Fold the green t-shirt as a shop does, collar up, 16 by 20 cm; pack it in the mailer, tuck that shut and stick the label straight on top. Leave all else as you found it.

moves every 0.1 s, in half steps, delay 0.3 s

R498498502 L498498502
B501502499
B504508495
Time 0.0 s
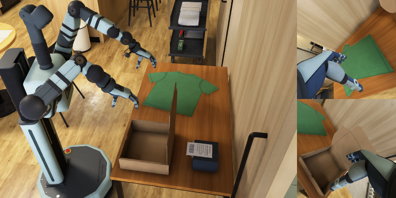C540 R471689470501600500600499507081t513490603i518589604m503590605r489590602e397654428 L490711572500600500400500495081t513510603i518411604m503411605r489410602e404634594

B508517490
B512525484
B515532480
B518539476
B522545472
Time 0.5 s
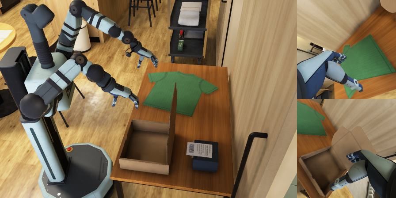C540 R472689472501600500600499504081t513490603i518589604m503590605r489590602e397653432 L493710574500600501400500497081t513510603i518411604m503411605r489410602e407634597

B525550469
B527555466
B528558464
B529560462
B530561462
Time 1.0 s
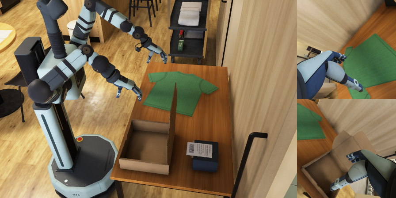C540 R476689485501600500600499494081t513490603i518589604m503590605r489590602e397653451 L507710585500600501400500507081t513510603i518411604m503411605r489410602e422634615

B530561462
L498500500 B530560462
B529558464
B527554466
B524550468
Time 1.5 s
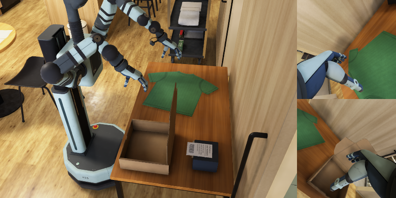C540 R483689502501600500598499480081t513490603i518589604m503590605r489590602e400654480 L529710596500600500402500522081t513510603i518411604m503411605r489410602e448634638

B521545472
B519539476
B516533480
B512525484
B508517489
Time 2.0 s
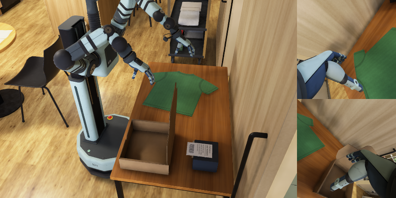C540 R491688516501600499595499468081t513490603i518589604m503590605r489590602e405654504 L547711603500600500406500533081t513510603i518411604m503411605r489410602e474634655

B504509494
hold
hold
hold
hold
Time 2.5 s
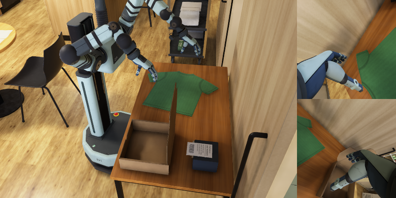C540 R494688520500600499593499463081t513490603i518589604m503590605r489590602e409654514 L555711605500600500407500538081t513510603i518411604m503411605r489410602e485634661

hold
hold
hold
hold
R518508508t500502501i500498501m500498500r500498500 L514504496t500499501i500502501m500502500r500502500
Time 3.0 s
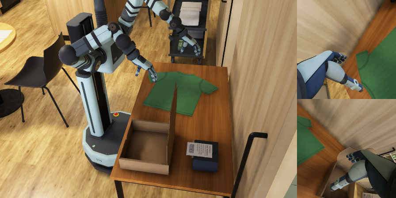C540 R494689520500600499593499464081t513490603i518589604m503590605r489590602e409654514 L554711605500600501407500538081t513510603i518411604m503411605r489410602e485634661

R540518515t500505501i500495501m500495500r500495500 L530512487t500495501i500505501m500505500r500505500
R556526519t500508501i500492501m500492500r500492500 L542518483t500492501i500508501m500508500r500508500
R560530521t500510500i500491500m500490500r500490500 L546520481t500490501i500509500m500510500r500510500
R560536523t500510500i500490500m500489500r500489500 L546524481t500489500i500510500m500511500r500511500
R562540523t500511500i500490500m500489500r500489500 L546526479t500489500i500510500m500511500r500511500
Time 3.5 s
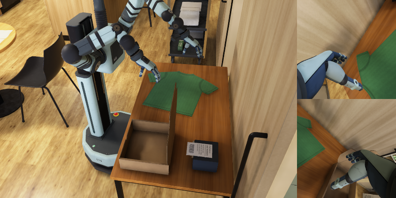C540 R499691522500600500593499464080t513493604i518585605m503586605r490586602e412653515 L559712602500600501407500538080t513507604i518415605m503414605r490414602e488636659

R566546521500502500500t500511500i500489500m500489500r500489500 L546530477t500489500i500511500m500511500r500511500
R566550521t500504500i500499500m500499500r500495500 L548534479t500496500i500502500m500501500r500506500
R564556521t501516498i500492499m500496499r500495500 L546538481t501484498i500508499m500504499r500505500
R562560521t500501500i500498500m500498500r500498500 L542540479t500499500i500502500m500502500r500501500
R558562519t500502500i500496500m500495500r500497500 L538542481t500498500i500504500m500505500r500503500
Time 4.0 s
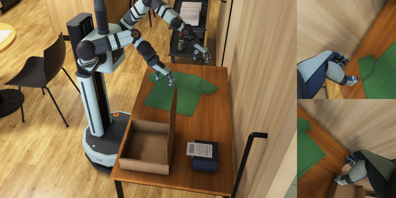C540 R518703527500600500593500463048t513509604i518569605m503570605r490570602e428651518 L572720596499600501407499538048t513491605i518431605m503430605r490430602e498645650

R554564517t500504500i500497500m500499500 L534544483t500496500i500503500m500501500
R550566517500502498500t501519496i500489498m500496499e562536511 L530546485t501481496i500510498m500504499
R546568515t500499500i500499500m500499500e560540511 L524546488t499500500i500501500m500501500
R540568511m500498501e554538511 L518548490t499507501i500497501m500501501
R534566509t499489502m500500501e548538511 L514546492i500495501m500500501
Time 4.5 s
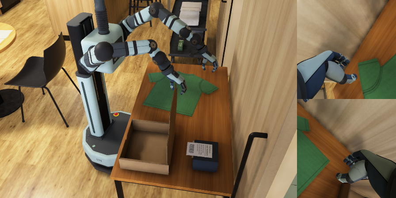C540 R535721532500600500593500463036t513517604i518564605m503567605r490566602e446655522 L584732590499600500407499538036t513483604i518436605m504433605r490434602e507658643

R528566510e544540511 L510546494
R524566508i500501500e540542509 L506546494
R520566506e536542507 L504546496
R516562504e532540507 L504542496
R512554504498500500500e528538508 L502538498
